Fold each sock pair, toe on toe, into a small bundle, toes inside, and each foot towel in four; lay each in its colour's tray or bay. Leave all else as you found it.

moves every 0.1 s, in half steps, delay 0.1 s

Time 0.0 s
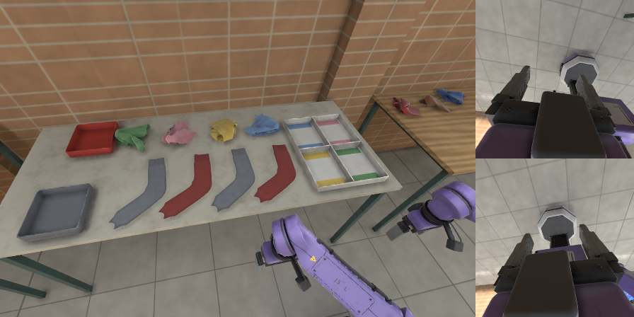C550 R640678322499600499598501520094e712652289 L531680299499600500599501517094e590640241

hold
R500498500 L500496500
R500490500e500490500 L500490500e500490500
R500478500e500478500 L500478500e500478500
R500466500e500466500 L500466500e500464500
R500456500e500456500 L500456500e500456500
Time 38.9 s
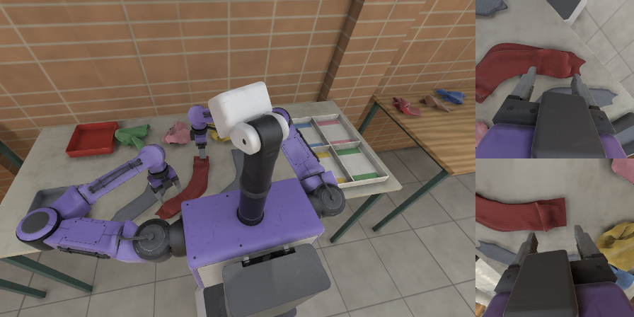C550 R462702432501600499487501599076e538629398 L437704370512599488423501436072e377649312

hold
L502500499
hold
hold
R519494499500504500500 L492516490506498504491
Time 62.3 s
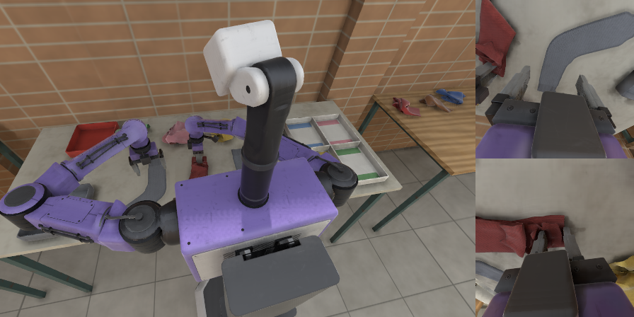C550 R456721434500600492483508598035e523640392 L415691393501600501406502466094e378629317

R500502500500500500493
hold
R500502500500500500490
R500502500500500500490
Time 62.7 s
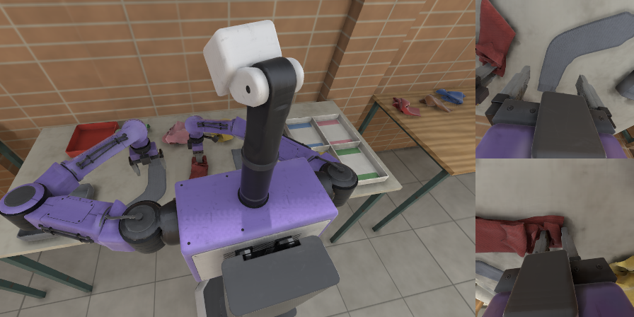C550 R456721434500600492483508598018e523640392 L415691393501600501406502466094e378629317

R500502500500500500495
hold
R500502500500500500493
R500502500500500500493
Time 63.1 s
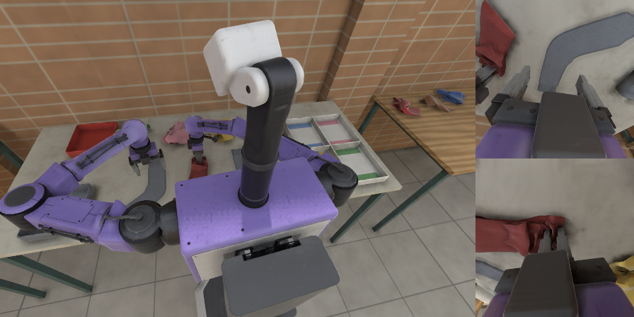C550 R456721434500600491483508598006e523640392 L415691393501600501406502466094e378629317

hold
R500502500
hold
R500502500500500500490
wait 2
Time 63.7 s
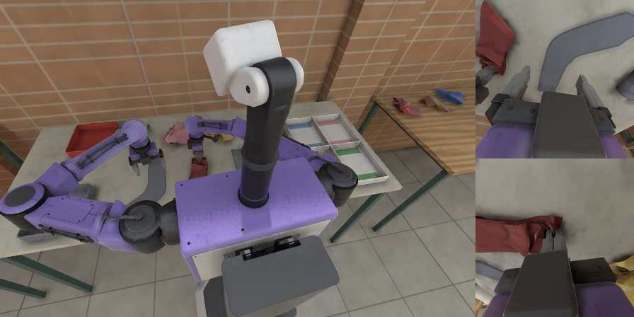C550 R456721434500600491483508598005e522640392 L415691393501600501406502466094e378629317

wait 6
R500490496502500499500
R501478493504502500500
R502464488506502500500e528454527
R505456485506502500500e526450526
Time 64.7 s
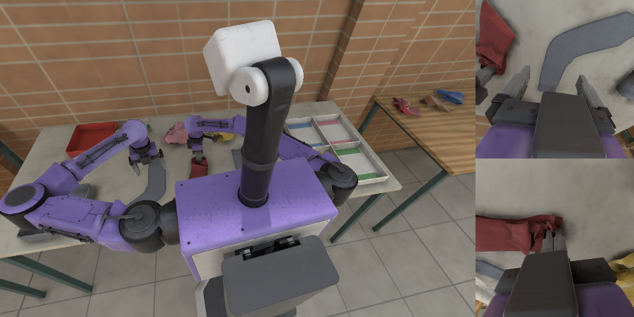C550 R456719433500600493484507598005e524637394 L415691393501600501406502466094e378629317

R502452484506502498500 Le501506502
R501452487506504498500
R499460487 L500502500
R500464489504502500500
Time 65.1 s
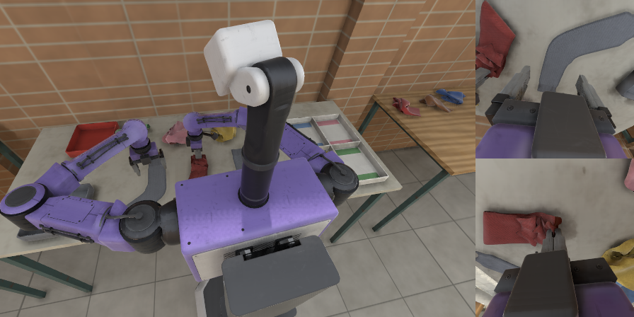C550 R456711431501600497485503599005e528629397 L415691393501600501406502466094e378630317

hold
R503490497
hold
hold
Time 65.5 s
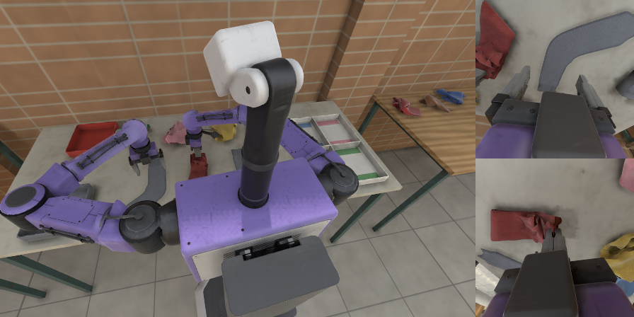C550 R456707429500600498486502599005e530624398 L415691393501600501406502466094e378630317

hold
hold
R499490492504504498500
R499482483506506500500
R500472474511506500500
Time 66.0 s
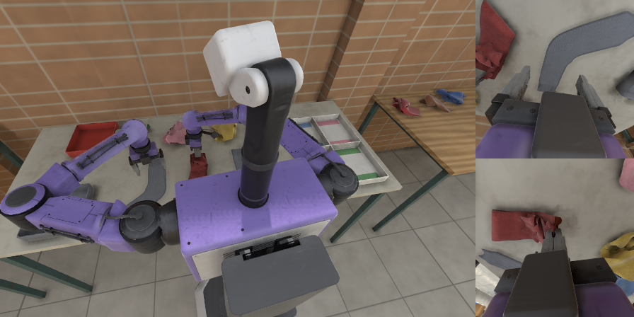C550 R456706429501600499487501599005e530624398 L415691393501600501406502466094e378630317

R502470469511504500500
R501472465509504501500
R502478462509506501500
R502486462511506500500
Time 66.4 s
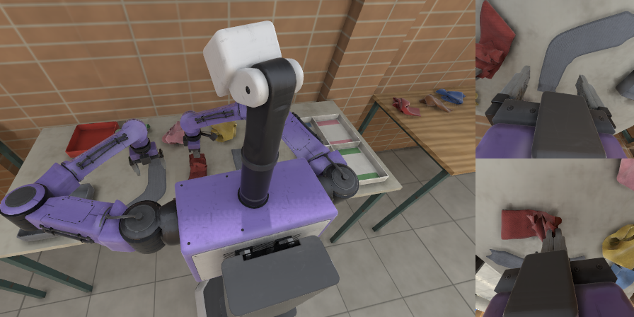C550 R456701422500600506491494599005e531614397 L415691393501600501406502466094e378630317

R499494460515506500500
R497500456517506499500
R498502453520506501500
R501502454520506501500e482464473
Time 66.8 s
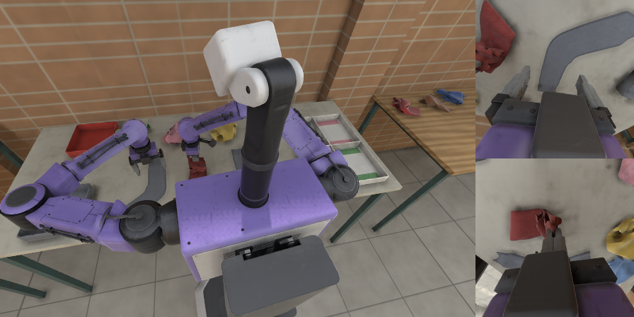C550 R456701415501599516494484599005e529606393 L415691393501600501406502466094e378630317

R503504455518506501500e487474479
R504508457517504499500e490488487
R503514460515504500500e490498491
R503522460515502500500e487508495
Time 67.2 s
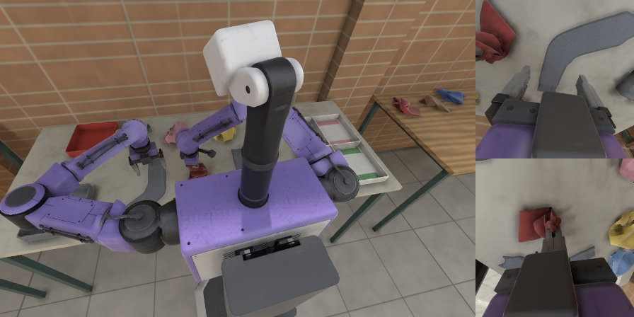C550 R457702407501596527497473596005e527603390 L415691393501600501406502466094e378630317

R502530462513502501500e486516497
R500536463513502501500e483522496
R500536468515502500500e481528497
R499532472516504502500e480524493
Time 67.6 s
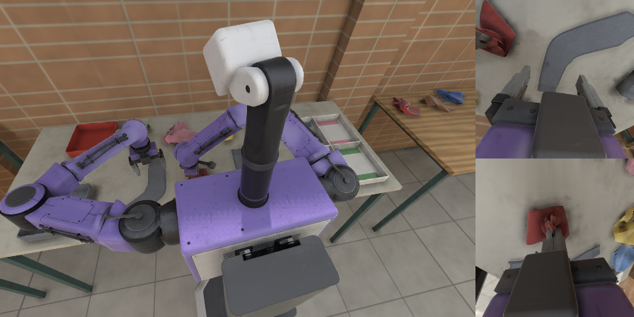C550 R457707402501594533498467594005e525605390 L415691393501600501406502466094e378630317

R501526480514502503500e482520492
R499516487510502503500e486512493
R500508496
R499502498502500499500
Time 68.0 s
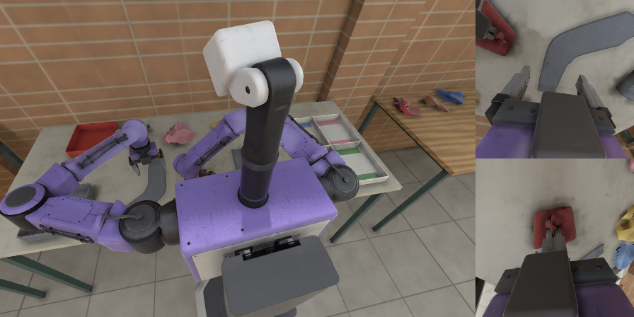C550 R456711398500591541500459591005e522609388 L415691393501600501406502466094e378630317

R500500500
hold
hold
R504504494498500501500e505506507
R506508489496500500500e507514512
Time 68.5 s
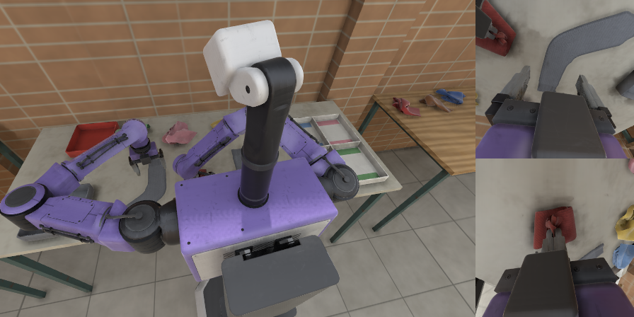C550 R456711398501591541500459591005e521609388 L415691393501600501406502466094e378630317

R511514485e511516515
R511516485494502500500e511520517
R509516485494500500500e511522517
R508514488494500500500e511524517
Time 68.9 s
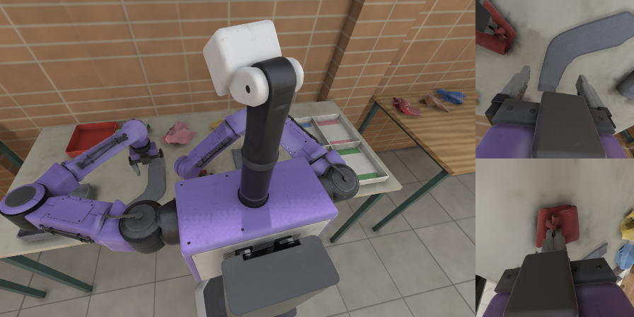C550 R458713396501592539500461592005e523612390 L415691393501600501406502466094e378630317

R505510491e511522515
R503508497e509518511
Re505512507
hold
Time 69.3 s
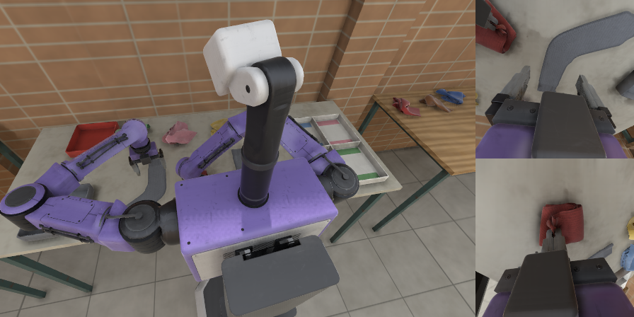C550 R459715395501593536500464593005e525615393 L415691393501600501406502466094e378630317

hold
hold
R502502499500500500514
R500500500500500500505e504508505
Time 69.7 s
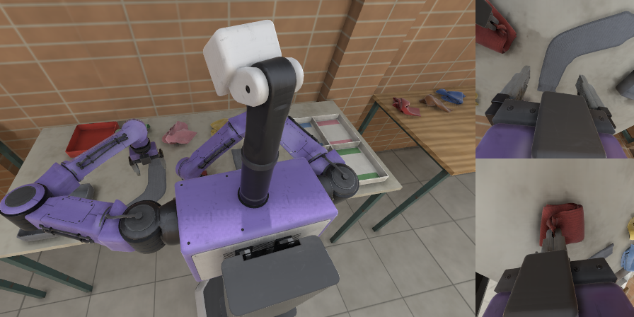C550 R459715395501593536500464593006e525616394 L415691393501600501406502466094e378630317

Re505512507
hold
R500500500500500500497
hold
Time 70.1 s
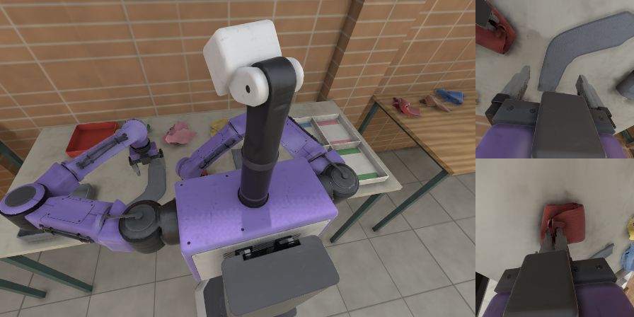C550 R459715395501593536500464593005e526618394 L415691393501600501406502466094e378630317

R500500500500500500512
Re504508505
R499498498
Re504510505
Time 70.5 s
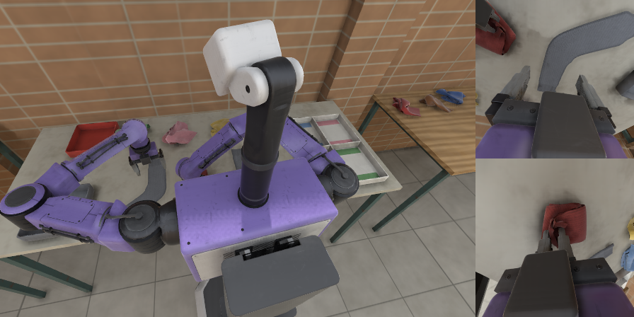C550 R459715395501593536500464593017e526618395 L415691393501600501406502466094e378630317

R499498498500500500509
hold
R499494498500500500504 L500498500
R502484495
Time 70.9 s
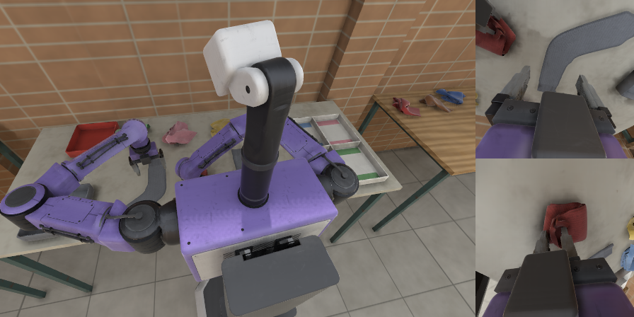C550 R458715394501593536500464593030e526619395 L415691393501600501406502466094e378630317

R503472490500500500504
R504460488
R505450487497500499504e514472503
R514446497491498499500
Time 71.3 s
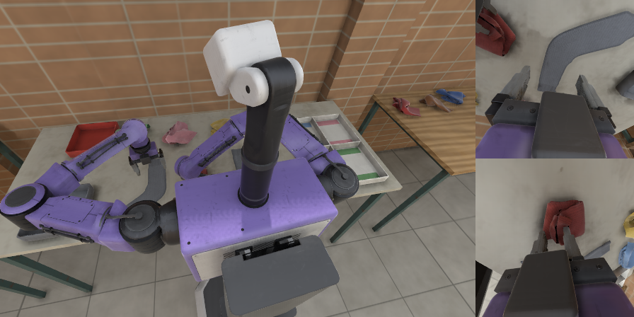C550 R459710393501593536500464593038e527616395 L415691393501600501406502466094e378630317

R527446508484496498504
R545448525478496498500
R559446534476496499504e595484541
R570448538476494499500
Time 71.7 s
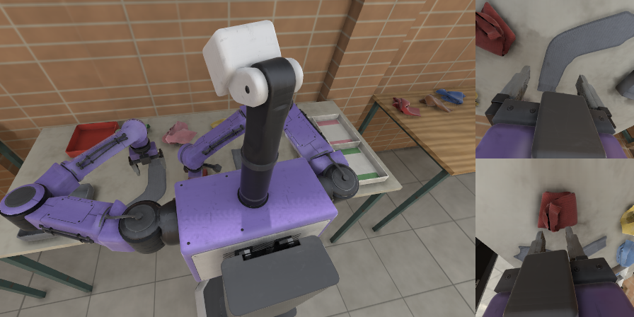C550 R464700394501596527498473596046e535611398 L415691393501600501406502466094e378630317

R572452539476494499504
R565460538475494497500
R554470532475496497500
R532482519
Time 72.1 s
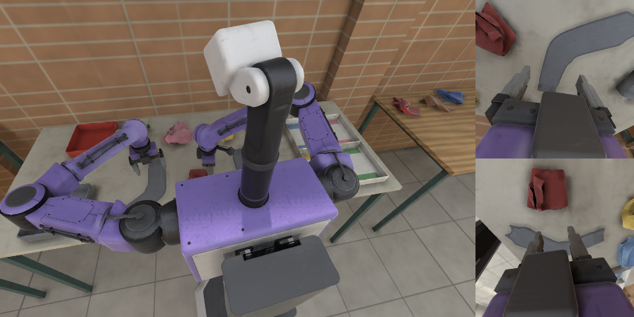C550 R476692401500599513494487599050e553609404 L415691393501600501406502466094e378630317

R515492509491498499500
hold
hold
hold
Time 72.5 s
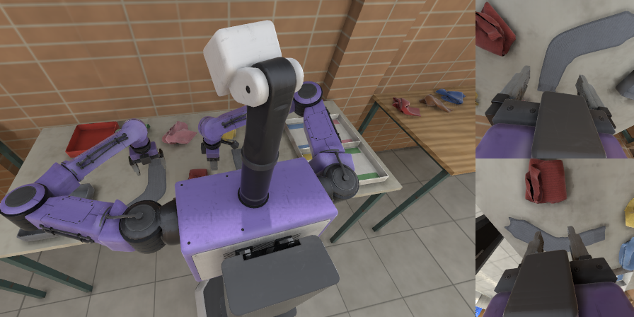C550 R479690403500600507493493600050e559609406 L415691393501600501406502466094e378630317

R530494509500498500504e535504505 L512500502500506500500
R560488521497496499503e565502506 L522500506500514500500
R591482532496496500500e597500504 L534498510500518500500
R609480539496496500500e611498496 L542496513501518502500
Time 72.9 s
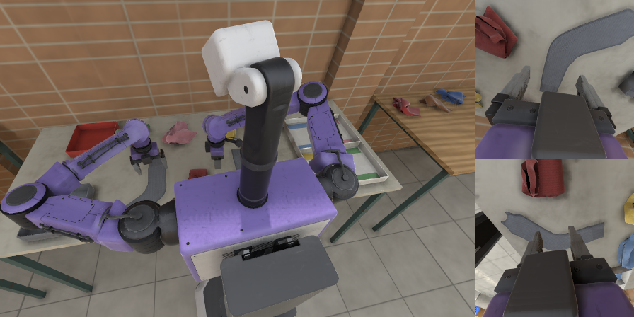C550 R484689405501600506492494599053e563610406 L417691393502600501404502471094e378630318

R619480542496494500500e620500487 L547496515501518502500
R623482542495494498503e625506479 L552498515500520500500
R624482540495494498500e626510470 L563504517500520500500
R626484539495494498500e620514461 L577510520500520500500
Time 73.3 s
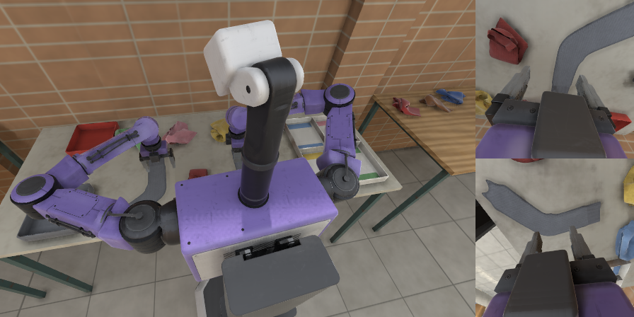C550 R505686412500600503488497599056e584610405 L426691396501600501402501482094e379630324

R622486539495494498500e612518456 L593518522500520500500
R613488538495494498504 L603524525500522500500
R596488534495494498500 L607532523500522500500
R579486528495496498500 L602538523500522500500e545518579
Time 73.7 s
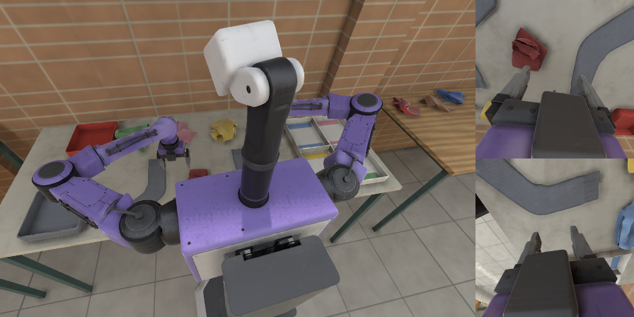C550 R525683419500600501485500599060e604613398 L442694400501600500400501495094e384630337

R551488520 L586538519501522497500e544528564
R525494509497498499500 L565536516501520497500
L539534512501514497500
L520536507
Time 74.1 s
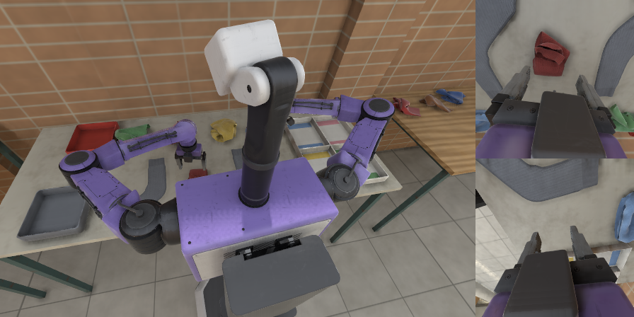C550 R534681422500600498483502599060e612614393 L456700404501600500400501508094e391634349

L509532501
L506526500
L504516498
hold
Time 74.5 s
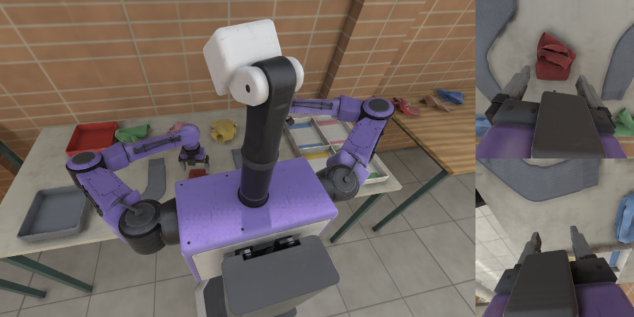C550 R534681422501600498483502598060e612614393 L458706404501600500400501510094e394637351

L500502500
hold
hold
L501516502
L501534502
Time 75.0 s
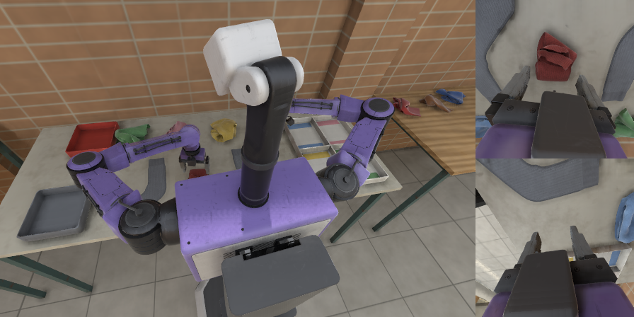C550 R534681422501600498483502598060e612614393 L458706404502600500400502510094e393637351

L500552500
L500558496e506534500
L500556496
L501550497
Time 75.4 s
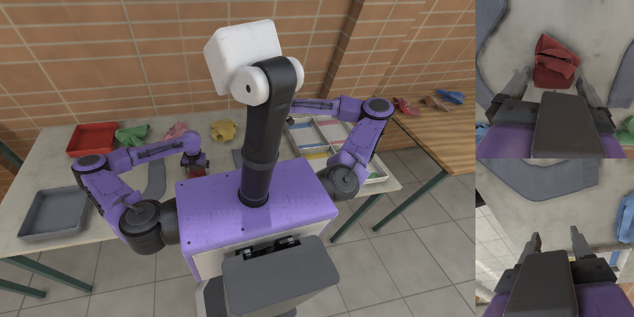C550 R534681422501600498483502598060e612614393 L459715404501600500400501510094e394641352

L502538499
L500526500
L500516500
L500510500
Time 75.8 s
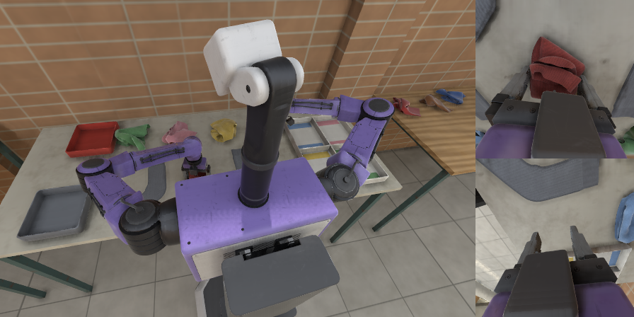C550 R534681422501600498483502598060e612614393 L459722404502600500400502510094e395645352

L502506499
hold
hold
L500500500500500500490
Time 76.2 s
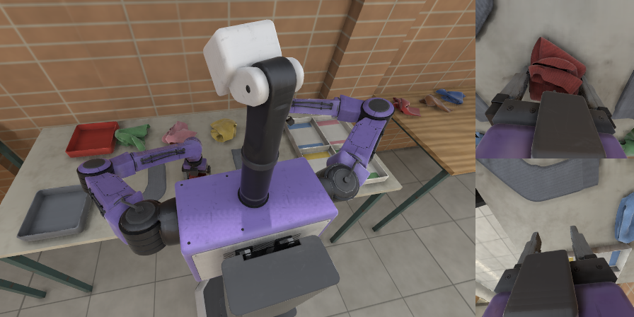C550 R534681422501600498483502598060e612614393 L459723404502600500400502510094e396645352

hold
hold
hold
L500500500500500500490
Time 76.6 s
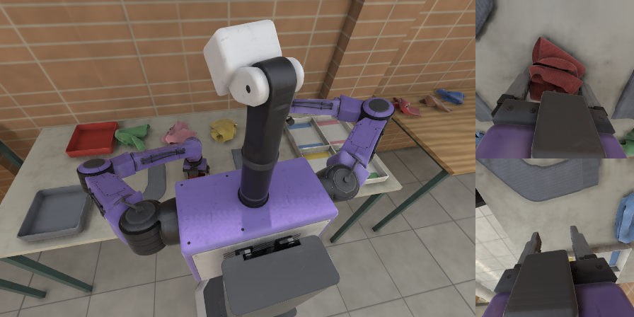C550 R534681422501600498483502598060e612614393 L459723404502600500400502510084e396645352

L500500500500500500490
hold
hold
L499500498500500500492
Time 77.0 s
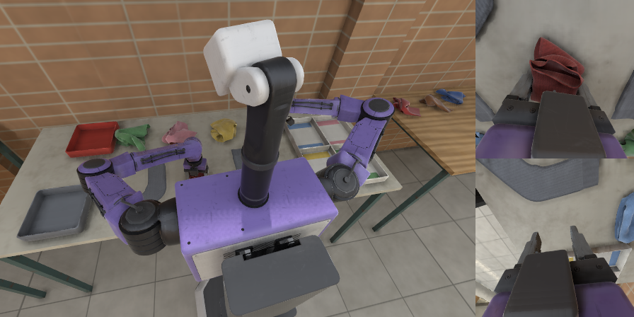C550 R534681422501600498483502598060e612614393 L459723404502600500400502510074e396645352

hold
L500500500501500502490
L500500500501500502490
L500500500500500500503
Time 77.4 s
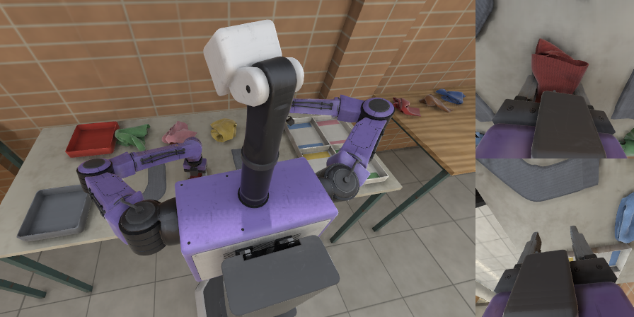C550 R534681422501600498483502598060e612614393 L459723404501600501400501510057e396645352

hold
L500500500500500500490
hold
hold
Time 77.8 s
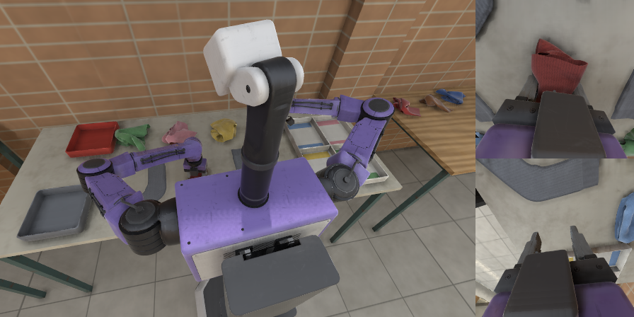C550 R534681422501600498483502598060e612614393 L459723404501600500400501510050e396645352

hold
L500500500500500500490
L500500500500500500490
hold
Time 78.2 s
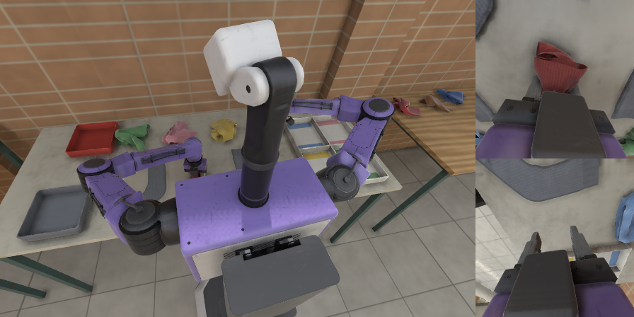C550 R534681422501600498483502598060e612614393 L459723404501600501400501510041e396645352

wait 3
L498500501500500500495
L497498499
L495490498
L493478499
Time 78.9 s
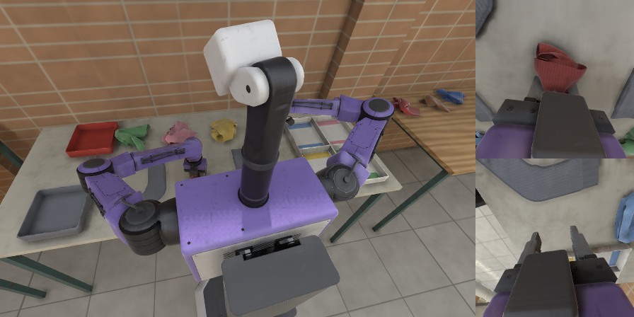C550 R534681422501600498483502598060e612614393 L458722403501600500400501510037e395645352

L490460497e487484490
L487446499e484478487
L481436497500500500503e480474482
L474432495
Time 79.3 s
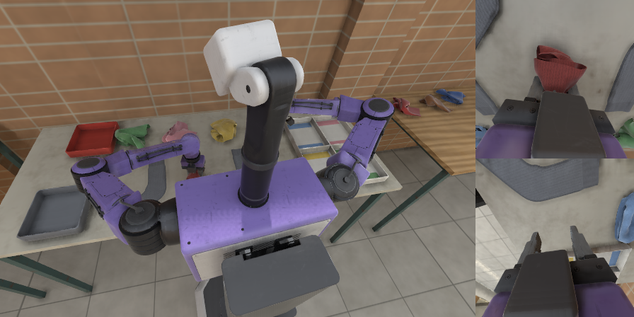C550 R534681422501600498483502598060e612614393 L456714403501600501400501510040e393641350

L465430495500500500497
L456428494
L445426492
L436428487
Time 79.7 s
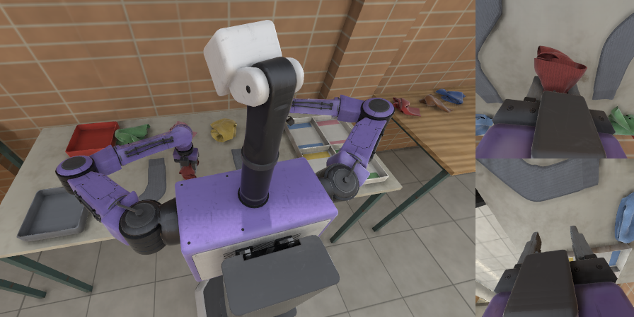C550 R534681422501600498483502598060e612614393 L449701402501600501400501510038e388635344

L438434486e472472453
L446444485e480482461
L468464490
L485482495498500501500
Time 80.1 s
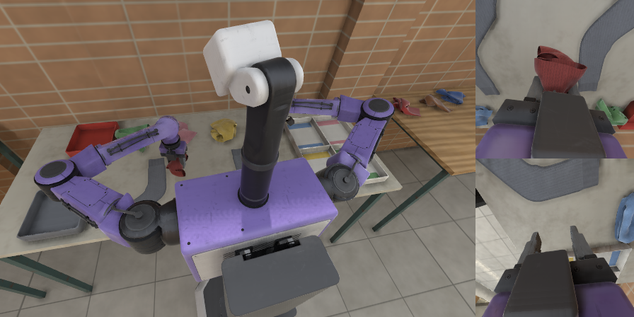C550 R534681422501600498483502598060e612614393 L440692400502600501400501510038e384631338

hold
hold
hold
L500500500500500500494
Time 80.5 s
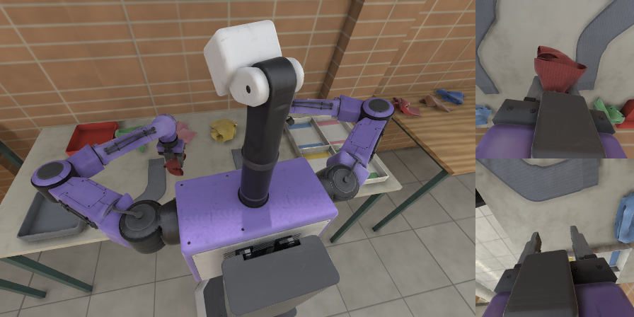C550 R534681422501600498483502598060e612614393 L439691400501600501400501510038e384630336

hold
hold
hold
L500500500500500500495
hold
